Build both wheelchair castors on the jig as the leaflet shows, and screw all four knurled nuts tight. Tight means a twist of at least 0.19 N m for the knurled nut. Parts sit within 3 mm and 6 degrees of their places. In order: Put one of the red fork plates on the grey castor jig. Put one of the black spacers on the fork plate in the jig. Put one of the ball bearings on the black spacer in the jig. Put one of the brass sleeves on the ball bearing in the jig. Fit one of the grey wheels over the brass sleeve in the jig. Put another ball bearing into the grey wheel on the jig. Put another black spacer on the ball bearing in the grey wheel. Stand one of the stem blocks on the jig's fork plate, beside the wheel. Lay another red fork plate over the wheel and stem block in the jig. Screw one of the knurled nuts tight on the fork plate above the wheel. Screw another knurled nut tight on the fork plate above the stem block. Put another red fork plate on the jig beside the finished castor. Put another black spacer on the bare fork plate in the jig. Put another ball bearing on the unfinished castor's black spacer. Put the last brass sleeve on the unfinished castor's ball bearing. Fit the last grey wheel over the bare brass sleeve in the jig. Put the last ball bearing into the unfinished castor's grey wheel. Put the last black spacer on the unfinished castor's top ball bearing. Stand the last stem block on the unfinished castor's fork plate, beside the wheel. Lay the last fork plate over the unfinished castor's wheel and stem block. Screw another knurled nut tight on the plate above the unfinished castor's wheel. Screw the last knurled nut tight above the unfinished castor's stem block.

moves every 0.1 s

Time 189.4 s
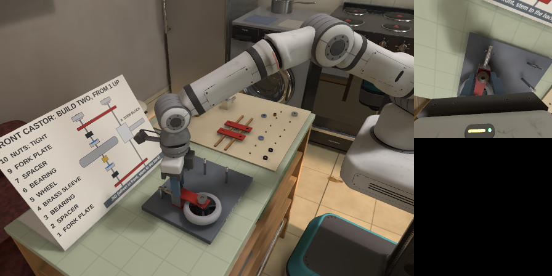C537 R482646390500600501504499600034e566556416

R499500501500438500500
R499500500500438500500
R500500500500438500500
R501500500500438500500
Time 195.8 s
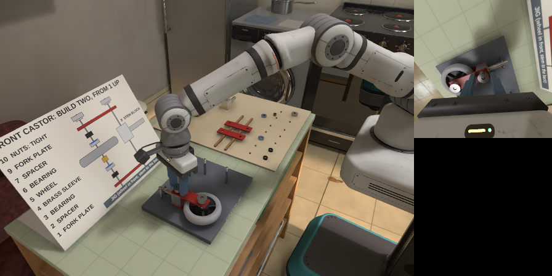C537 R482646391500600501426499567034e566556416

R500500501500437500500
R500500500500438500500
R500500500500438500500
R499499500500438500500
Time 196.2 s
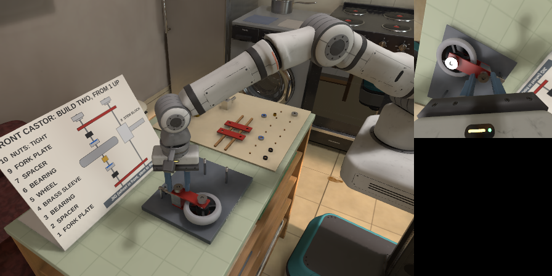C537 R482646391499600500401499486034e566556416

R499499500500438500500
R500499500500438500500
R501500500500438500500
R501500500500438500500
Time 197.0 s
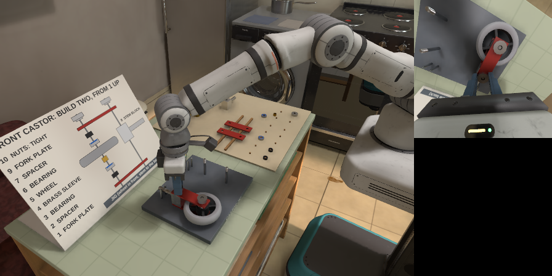C537 R482646390500600500501500400024e566556416

R500500500500546500500
R500500500500560500500
R500500500500563500500
R500500500500563500500
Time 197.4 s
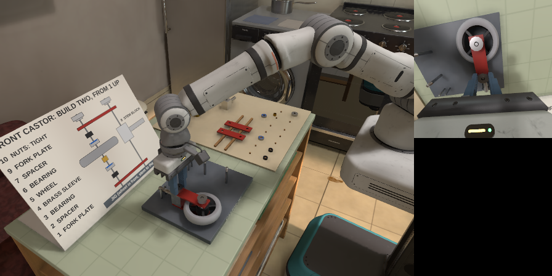C537 R482646390500600500434500425024e566556416

R500500500500563500500
R500500500500563500500
R500500500500563500500
R500500500500563500500
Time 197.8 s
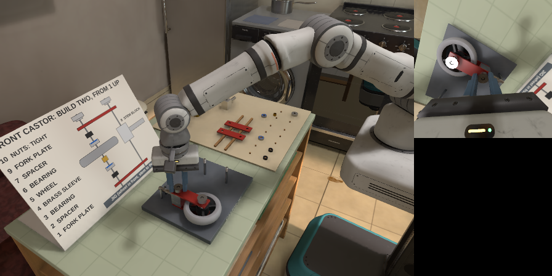C537 R482646390500600500400500504024e566556416

R500500500500563500500
R501500500500563500500
R501500500500563500500
R501500500500563500500
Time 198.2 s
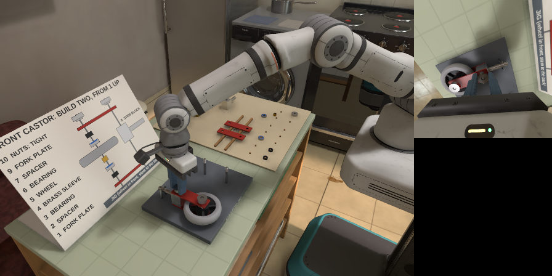C537 R482646390500600500440500580024e566556416

R501500500500563500500
R501500500500563500500
R501500500500563500500
R501500500500563500500
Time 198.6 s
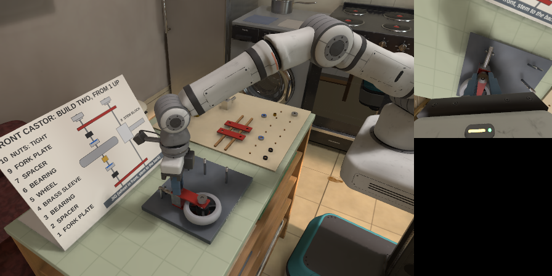C537 R482646390500600500524500597023e566556416

R501500500500563500500
R500500500500563500500
R500501501500563500500
R500501501500563500500
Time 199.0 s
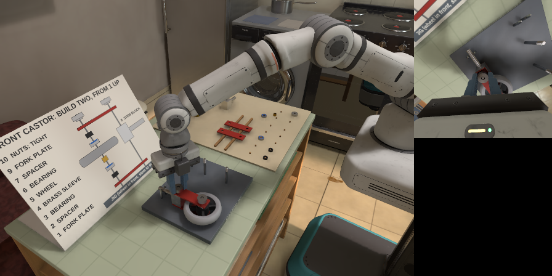C537 R482646390500600500590500543023e566556416

R500501501500563500500
R500501500500563500500
R500500500500563500500
R500501500500563500500
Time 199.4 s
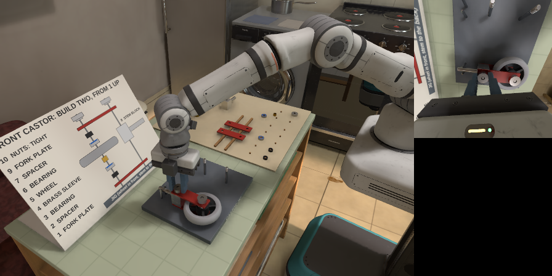C537 R482647390500600500590500457023e566556416

R500501500500559500500
R500501500500538500500
R500501500500516500500
hold
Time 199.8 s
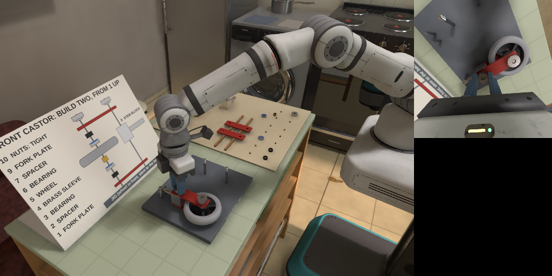C537 R482647390500600500553500415023e566557416

hold
R500501500500497500515
R500501500500492500511
R500501500500472500500
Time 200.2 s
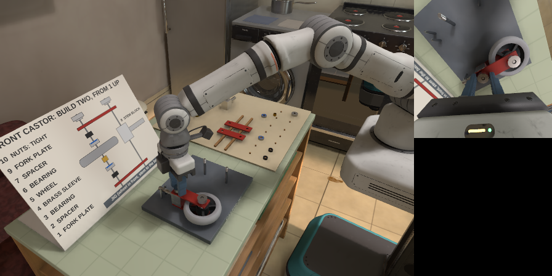C537 R482647390500600500557500418034e566557416

R500499500500452500500
R500499500500440500500
R500500499500438500500
R500500499500438500500
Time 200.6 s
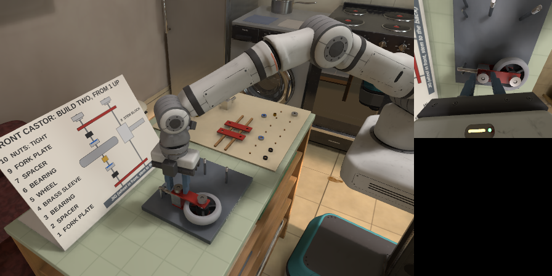C537 R482647390500600500598500479034e566557416

R500499500500438500500
R500499501500438500500
R500499500500438500500
R501500500500438500500
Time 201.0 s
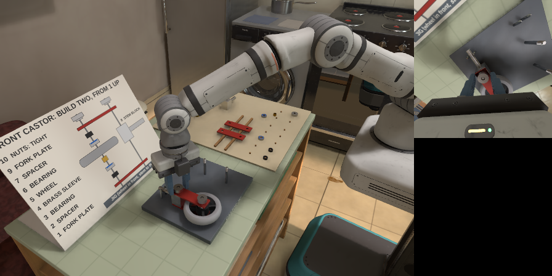C537 R482647390500600501579500561034e566556416

R501500500500438500500
R501500501500438499500
R500499500500438499500
R500499500500438500500
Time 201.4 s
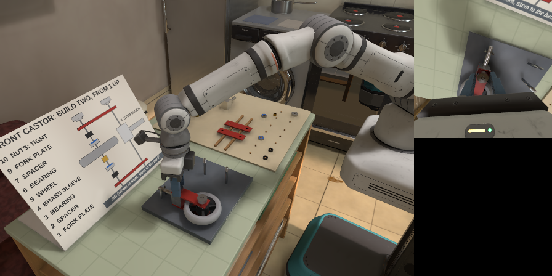C537 R482647391500600500504499600034e566556416

R500499500500438500500
R500500500500438500500
R500501500500438500500
R500500500500438500500
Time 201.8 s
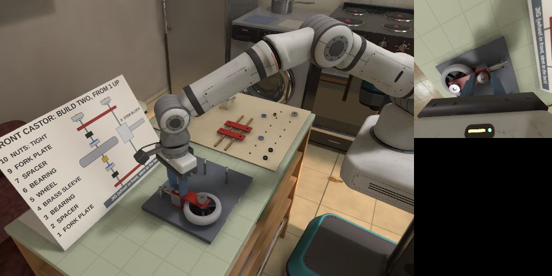C537 R482647391500600500426500567034e566556416

R500499500500438500500
R500500500500438500500
R500501500500438500500
R500500500500438500500
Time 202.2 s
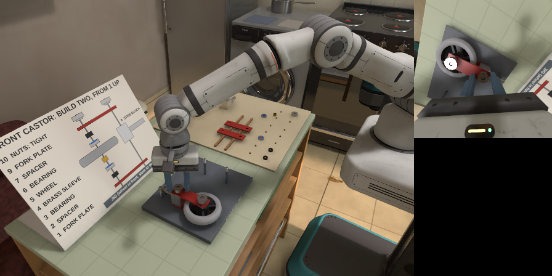C537 R482647391500600500401500486034e566556416

R500499500500438500500
R500499500500437500500
R500500500500437500500
R499500500500438500500
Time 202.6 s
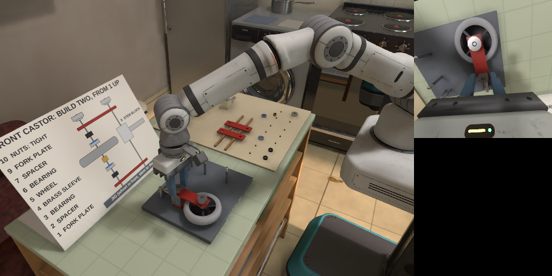C537 R482647390500600500448500415034e566557416

R499500500500442500479
R500500500500460500500
R501500500500481500500
hold
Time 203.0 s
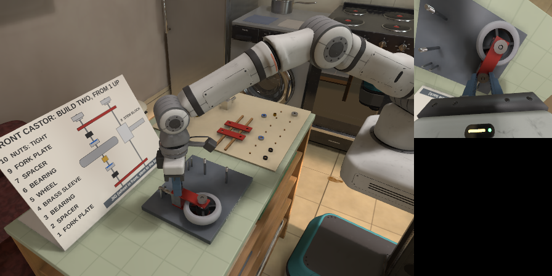C537 R482647390500600500503500400025e566557416

hold
hold
hold
hold
R500499500500524500500
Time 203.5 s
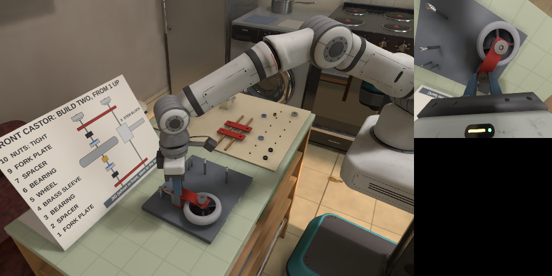C537 R482647390500600500502500400024e566557416

R500499500500548501500
R500499500500561501500
R500500500500561500500
R500500500500562500500
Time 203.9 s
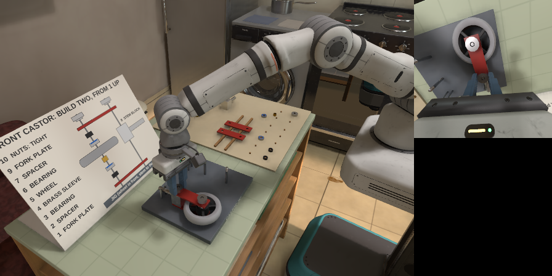C537 R482647390500600500427500432024e566557416

R500500500500562500500
R500500500500562500500
R500500500500561501500
R500500500500562501500
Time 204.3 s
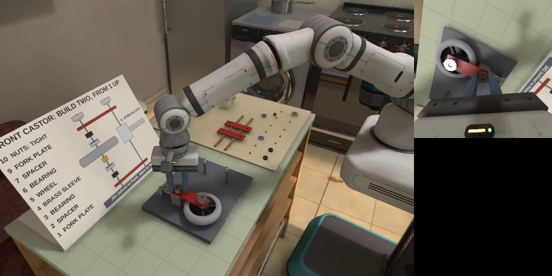C537 R482647391500600500401500512024e566557416

R500500500500562500500
R500500500500562500500
R500500500500561501500
R500500500500562501500
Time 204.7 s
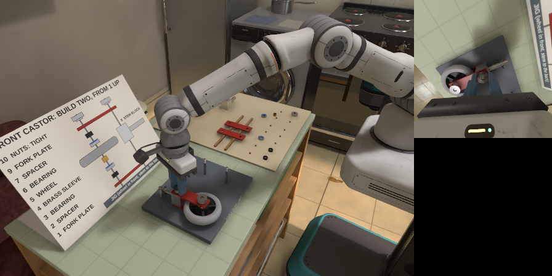C537 R482647391500600500445500583024e566557416

R500500500500562500500
R500500500500562500500
R500499500500562500500
R500499500500562500500
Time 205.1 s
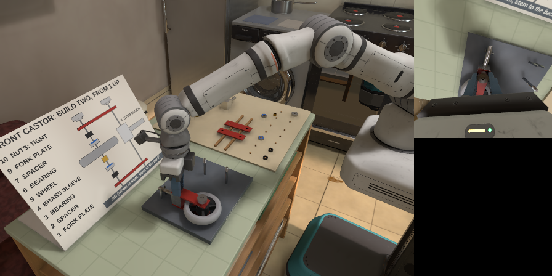C537 R482647390500600500529500596024e566556416

R500500500500559500500
R500499500500545500500
R500499500500529500500
R500499500500520500500
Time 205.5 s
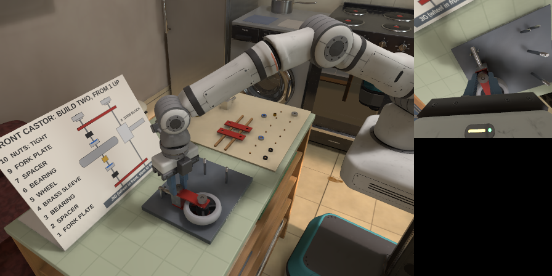C537 R482647390500600500576500565024e566556416

R500500500500519500500
R500500500500519500500
R500500500500518500500
R500500500500518500500
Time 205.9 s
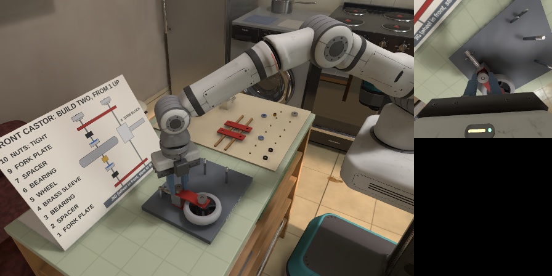C537 R482647390500600500590500543024e566556416

R500499500500519500500
R500499500500519500500
R500499501500518500500
R500499500500518500500
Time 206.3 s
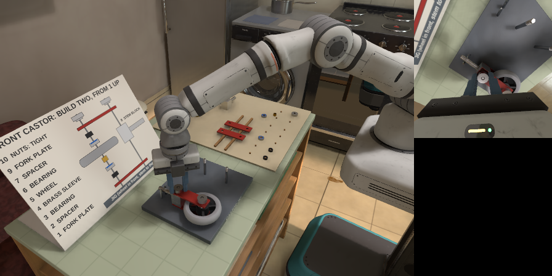C537 R482647390500600500598500518024e566556416

R500498500500519500500
R500498500500519500500
R500499500500519500500
R500499501500519500500
